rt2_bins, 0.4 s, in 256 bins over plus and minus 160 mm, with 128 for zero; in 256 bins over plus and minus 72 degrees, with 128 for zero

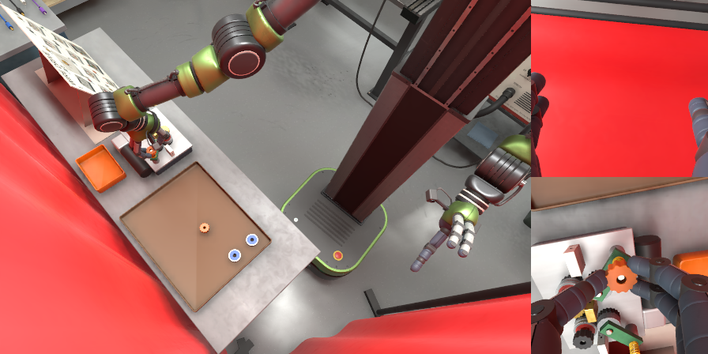R 534 -529 967, 7 -1 -100, 98 -16 8, 16, tips 0 -17 144, 12 16 146, -12 16 146. L 360 214 1216, 100 0 7, 7 0 -100, 126, tips 0 75 145, 12 -74 147, -12 -74 147. Base. Camera 721 22 1857, -36 -24 -90, -67 74 7

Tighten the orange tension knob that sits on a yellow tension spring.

0 129 129 128 128 128 49 253 128 128 128 128 128 128 128 128 128 128 128 128 128 128 128 0 128 128 128 128 128 128 128 128 128 128 128 128
